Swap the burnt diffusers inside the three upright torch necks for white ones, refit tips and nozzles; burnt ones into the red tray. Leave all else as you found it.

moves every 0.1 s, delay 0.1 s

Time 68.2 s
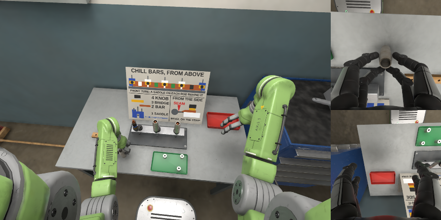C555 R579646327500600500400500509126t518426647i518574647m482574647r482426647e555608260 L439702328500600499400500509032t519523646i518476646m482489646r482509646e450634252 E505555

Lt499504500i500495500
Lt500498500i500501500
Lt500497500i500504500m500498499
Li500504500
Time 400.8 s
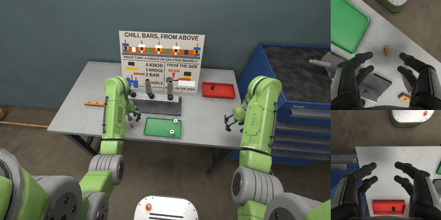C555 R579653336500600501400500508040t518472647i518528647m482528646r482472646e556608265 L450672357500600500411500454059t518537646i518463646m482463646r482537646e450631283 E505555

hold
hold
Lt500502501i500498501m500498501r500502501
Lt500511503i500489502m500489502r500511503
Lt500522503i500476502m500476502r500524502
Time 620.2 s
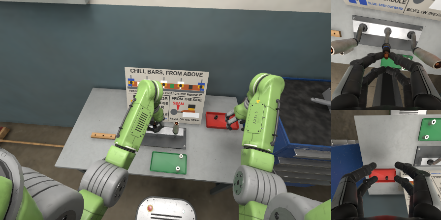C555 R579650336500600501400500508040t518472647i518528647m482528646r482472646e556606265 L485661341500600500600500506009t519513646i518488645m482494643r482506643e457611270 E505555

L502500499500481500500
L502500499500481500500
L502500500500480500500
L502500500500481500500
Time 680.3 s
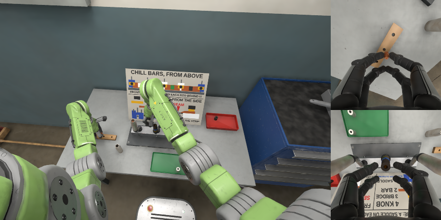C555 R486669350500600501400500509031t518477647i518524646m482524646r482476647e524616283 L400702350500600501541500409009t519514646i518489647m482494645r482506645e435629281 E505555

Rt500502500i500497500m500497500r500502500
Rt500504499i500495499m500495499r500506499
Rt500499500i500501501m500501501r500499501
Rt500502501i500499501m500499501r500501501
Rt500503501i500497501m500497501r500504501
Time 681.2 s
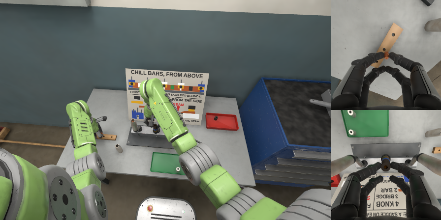C555 R486669350500600501400500509017t518484647i518517647m482515647r482486647e524616283 L400702350500600501541500409009t519514646i518489647m482494645r482506645e434629281 E505555

Ri500500499m500495500r500506500
Rm500495500r500506500
Rm500495500r500506500
Rm500495500
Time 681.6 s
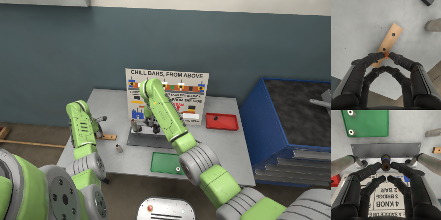C555 R486669350500600501400500509019t518483647i518518647m482510647r482493647e524616283 L400702350500600501541500409009t519514646i518489647m482494645r482506645e434629281 E505555

Rt500503499i500497499m500497499r500503498
Rt500507497i500491497m500492496r500509495
Rt500511496i500485495m500486493r500515492
Rt500512495i500483493m500484491r500516491
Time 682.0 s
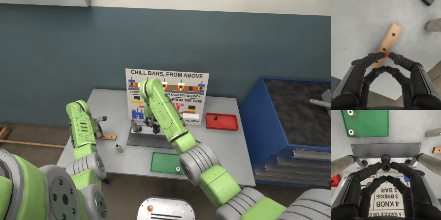C555 R486669350500600501400500509016t518485646i518517646m482507646r482495646e524616283 L400702350500600501541500409009t519514646i518489647m482494645r482506645e434629281 E505555

Rm500485492r500516492
Ri500484494
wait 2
R501498499t500508497i500489496m500490495r500511495
R501497499t500505499i500493498m500494498r500507497
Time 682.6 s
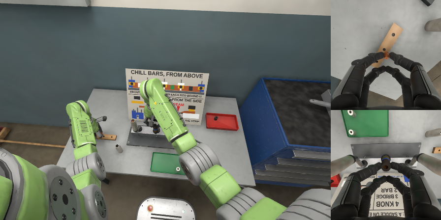C555 R486669350500600501400500509015t518485646i518516646m482507646r482496646e524616283 L400702350500600501541500409009t519514646i518489647m482494645r482506645e434629281 E505555

R501496498
R501495498
R501494499
R500494499
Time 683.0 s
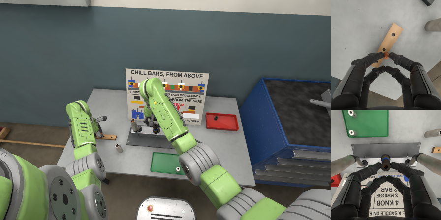C555 R486667350500600501400500509016t518485647i518517646m482508646r482496646e524616283 L400702350500600501541500409009t519514646i518489647m482494645r482506645e434629281 E505555

R500494499
R500493499
R501493498
R501494498
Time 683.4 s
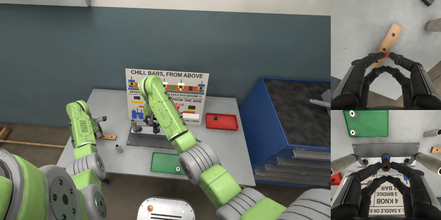C555 R485665350500600501400500509016t518485647i518517646m482508646r482496646e524614284 L400702350500600501541500409009t519514646i518489647m482494645r482506645e434629281 E505555

R501494498
R501493499
R501493499
R501494499
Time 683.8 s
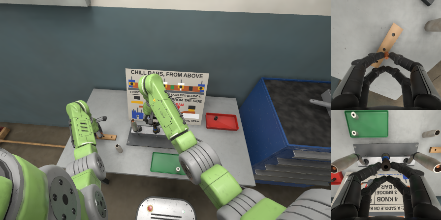C555 R486662350500600501400500509016t518485647i518517646m482508646r482496646e524614284 L400702350500600501541500409009t519514646i518489647m482494645r482506645e434629281 E505555

R501494499
R501494499
R501496499
hold
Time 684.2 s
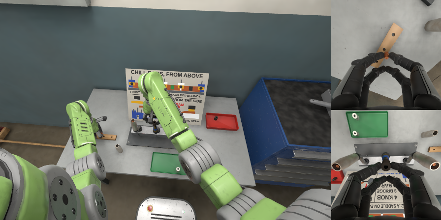C555 R486660350500600501400500509016t518485647i518517646m482508646r482496646e524612284 L400702350500600501541500409009t519514646i518489647m482494645r482506645e435629281 E505555

hold
R501497499
R501494499
R502490499
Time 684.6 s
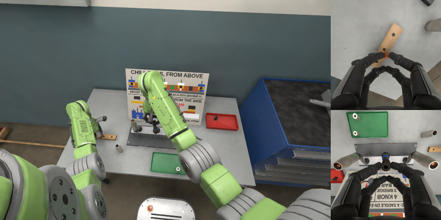C555 R485659350500600501400500509016t518485647i518517646m482508646r482496646e524612284 L400702350500600501541500409009t519514646i518489647m482494645r482506645e434629281 E505555

R503488498
R506484498e502489500 Le499501501
R510481498501500500500
R517481498
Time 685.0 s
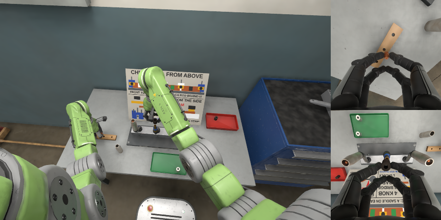C555 R487654350500600501400500509016t518485647i518517646m482508646r482496646e524610284 L400702350500600500541500409009t519514646i518489647m482494645r482506645e435630281 E505555

R526485497501500499500t500506497m500492496
R534491496501500499500t500507497i500490497m500491496r500509496
R539497495501500499500t500508497i500488496m500489495r500511495
R542500495501500499500t500509496i500487495m500488494r500513494
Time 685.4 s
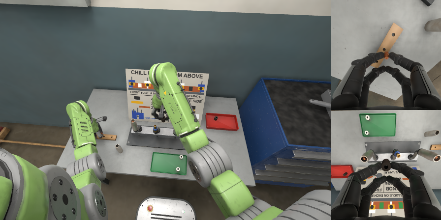C555 R499648349500600504400500509016t518485647i518517646m482507646r482496646e529608281 L400702350500600501541500409009t519514646i518489647m482494645r482506645e435630281 E505555

R543500495501500499500t500510496i500485494m500486493r500514493
R544500495501500499500t500511495i500484493m500485492r500516492
R545501495501500499500
R546502496502500499500i500484494
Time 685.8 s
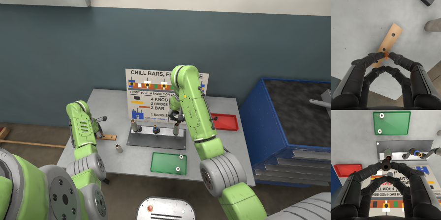C555 R517649347501600506400500509015t518486646i518516646m482507646r482496646e537610275 L400702350500600501541500409009t519514646i518489647m482494645r482506645e434630281 E505555

R545502498m500485493e515501490 Le500501501
R544506500501500498500e513501493
R543511503501500498500t500509496i500487495m500487494r500513493e512505496
R541515506502500499500t500508497i500488496m500489495r500511494
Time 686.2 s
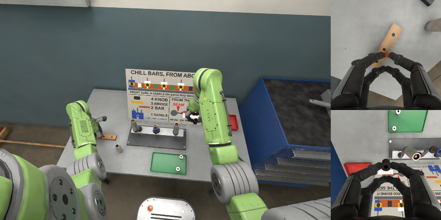C555 R537651347502600508400501509015t518486646i518516646m482507646r482496646e544611270 L400702350500600501541501409009t519514646i518489647m482494645r482506645e434630281 E505555

R538519508502500499500t500507498i500490497m500490496r500510496
R536522508502500499500t500506498i500492497m500492497r500508496
R535523508502500499500t500507497i500490496m500490495r500510495
R535521509502500499500t500509497i500488496m500488495r500512495
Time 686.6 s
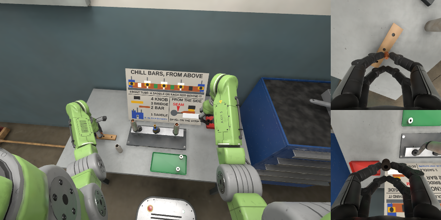C555 R553659351503599510400502509015t518485646i518517646m482507646r482496646e549615270 L400701350500600501541501409009t519514646i518489647m482494645r482506645e434630281 E505555

R537521509502500499500t500510496i500486495m500487494r500513493
R537522510502500499500t500511496i500485494m500485493r500515492
R536523511503500499500i500484494r500516492
R533525513503500499500
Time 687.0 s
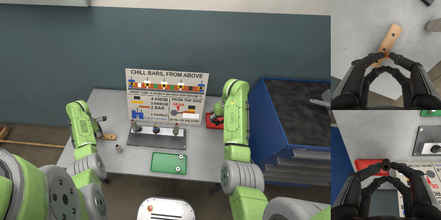C555 R569669356503599512400502509015t518486646i518517646m482507646r482496646e554619273 L400701350500600501541501409009t519514646i518489647m482494645r482506645e434630281 E505555

R529528514
R520531517502500499500r500515492
R511534520503500498500
R504535520e501505508 Le499494502
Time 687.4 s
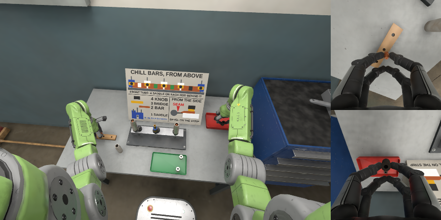C555 R580682363504599514400503508015t518486646i518516646m482507646r482496646e558621279 L399701350500600501541501409009t519514646i518489647m482494645r482506645e434630281 E505555

R501534519503500499500e502501517
R500532516
R500530511
R500525507503500499500
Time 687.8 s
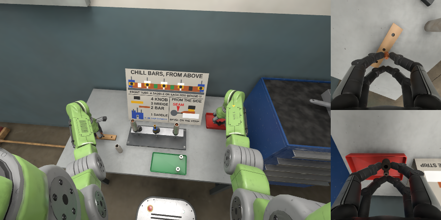C555 R581697370506599516400504508014t518486646i518516646m482507646r482496646e560622286 L400702350500600501541500409009t519514646i518489647m482494645r482506645e434629281 E505555

R499522504
R499518502
R500513500
R499510498
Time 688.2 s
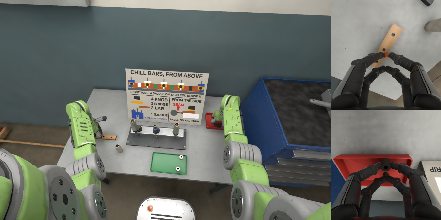C555 R581706373506598518400505509014t518486646i518516646m482507646r482496646e560623290 L399702350500600501541501409009t519514646i518489647m482494645r482506645e434629281 E505555

R499509497
hold
Rt500509497i500488496m500487494r500513494
R500500498t500505498i500493498m500492497r500508497
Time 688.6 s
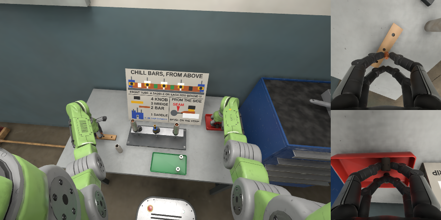C555 R581709373506598518400505509013t518486646i518515646m482507646r482496646e560623290 L399702350500600501541500409009t519514646i518489647m482494645r482506645e434629281 E505555

Rt500504498i500494498m500494497r500506497
hold
Ri500494498
R500500499
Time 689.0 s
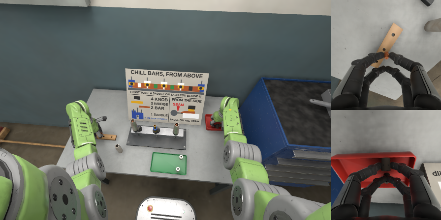C555 R581709373506598518400505509014t518486646i518516646m482508646r482496646e560623290 L399702350500600501541500409009t519514646i518489647m482494645r482506645e434629281 E505555

R500501499
R500502499501500500500
hold
R501501498
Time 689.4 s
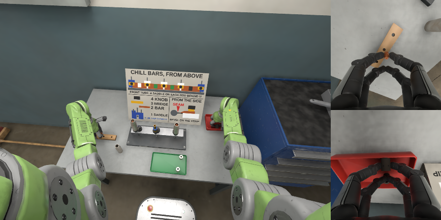C555 R581710373506598519400505509014t518486646i518516646m482508646r482496646e560623290 L399702350500600501541500409009t519514646i518489647m482494645r482506645e434629281 E505555

R501501498
R500502498
R500502499
hold
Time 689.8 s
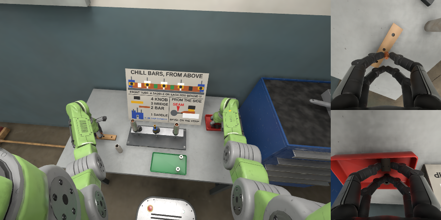C555 R581711372506598519400505509014t518486646i518516646m482508646r482496646e560623290 L399702350500600501541500409009t519514646i518489647m482494645r482506645e434629281 E505555

R501501499
R501501499
R500501499
R500501500
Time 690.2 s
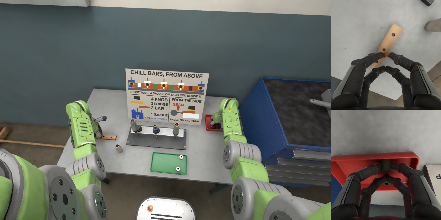C555 R581712372506598519400505509014t518486646i518516646m482508646r482496646e561623290 L399702350500600501541500409009t519514646i518489647m482494645r482506645e434629281 E505555

R500501500
R500501499
R500502498
R500502498
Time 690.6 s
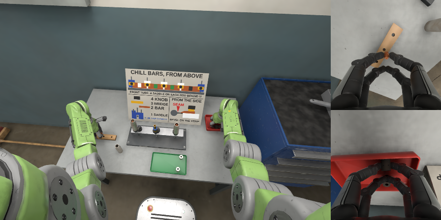C555 R581713373506598519400505509014t518486646i518516646m482508646r482496646e561623291 L399702350500600501541500409009t519514646i518489647m482494645r482506645e434629281 E505555

R500502498
R500503498
hold
R500499499
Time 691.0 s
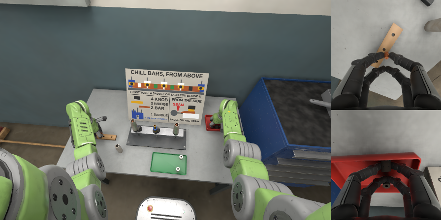C555 R581714373506598519400505509012t518487646i518515645m482508646r482496646e561623291 L400702350500600501541500409009t519514646i518489647m482494645r482506645e434629281 E505555

Rt500504499i500493498m500491497r500508496
hold
hold
Rm500491496r500509496
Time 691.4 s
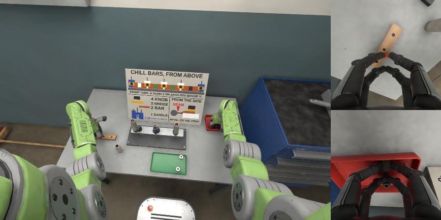C555 R581713373506598519400505509011t518486646i518514645m482508646r482496646e561623291 L399702350500600501541500409009t519514646i518489647m482494645r482506645e434629281 E505555

hold
hold
Rt500502499i500497499m500496498r500504498
Rt500499500i500501500m500501500r500500499
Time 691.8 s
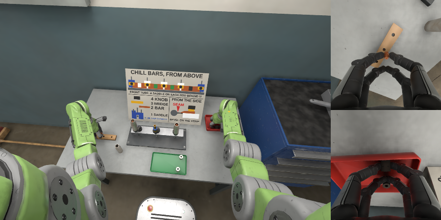C555 R581713373506598519400505509012t518486646i518514645m482507646r482496646e561623291 L399702350500600501541500409009t519514646i518489647m482494645r482506645e434629281 E505555

Rr500499500
Rt500498500i500502500m500502500r500498500
Rt500498500i500502500m500502500r500498500
Rt500497500i500504500m500503500r500497500
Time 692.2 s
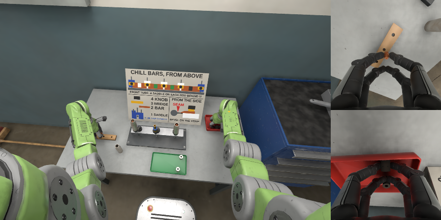C555 R581713373506598519400505509015t518484646i518516645m482509646r482494646e561623291 L399702350500600501541500409009t519514646i518489647m482494645r482506645e434629281 E505555

Rt500491500i500511500m500513500r500486500
Ri500514501m500513500r500484500
Rt500496500i500514501
Ri500511501m500505500
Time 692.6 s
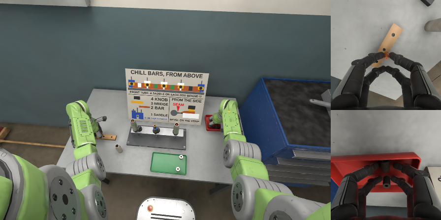C555 R581713373506598519400505509033t518476646i518525645m482521646r482481646e561623291 L399702350500600501541500409009t519514646i518489647m482494645r482506645e434629281 E505555

Ri500508501
Ri500506501
hold
Ri500503501
Ri500502501
Ri500502502
Ri500501502
R501499498i500501502
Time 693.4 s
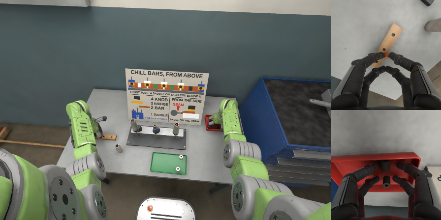C555 R581713373506598519400505509039t518476646i518531646m482524646r482477646e561623292 L400702350500600501541500409009t519514646i518489647m482494645r482506645e434629281 E505555

R501497498i500500501
R500493497
R499487496499500500500i500497499
R498481493i500495499
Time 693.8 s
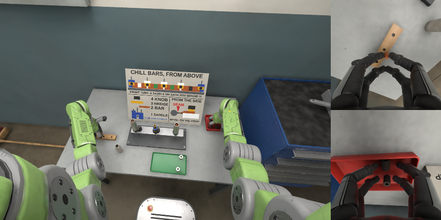C555 R581711372506598519400505509039t518476646i518531648m482524646r482477646e560623290 L399702350500600500541500409009t519514646i518489647m482494645r482506645e434629281 E505555

R496477489t500499500i500498499r500499500
R493475483499500501500t501500500i500498499m500499500r500500501
R490475477498500501500t500499500i500496500m500501500r500499500
R486479470497500501500
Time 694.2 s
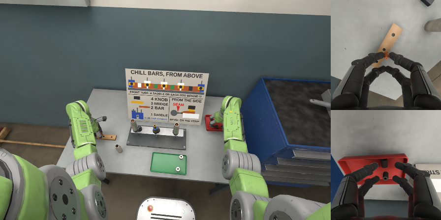C555 R578701366505598518400504509036t519476646i518528646m482524646r482476647e559625283 L399702350500600501541500409009t519514646i518489647m482494645r482506645e434629281 E505555

R484485464497500501500i500498500r500499500
R483489460497500501500
R482492459
R482492459497500501500
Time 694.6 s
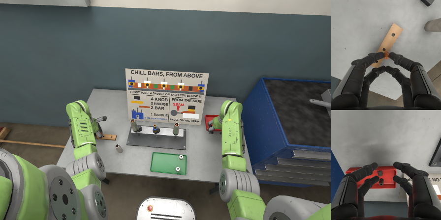C555 R571695351505599514400503509033t518475646i518525646m482525646r482475647e554629269 L400702350500600500541500409009t519514646i518489647m482494645r482506645e434629281 E505555

R481492459497500501500
R480492460497500501500
R478493461497500501500
R475495463497500501500
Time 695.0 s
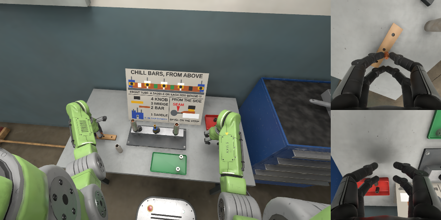C555 R563691334504599512400503509034t518475646i518525646m482525646r482475647e550630253 L400702350500600500541500409009t519514646i518489647m482494645r482506645e434629282 E505555

R471497467497500501500m500501500r500499500
R467499471497500501500
R464502476497500501500
R462504478498500501500
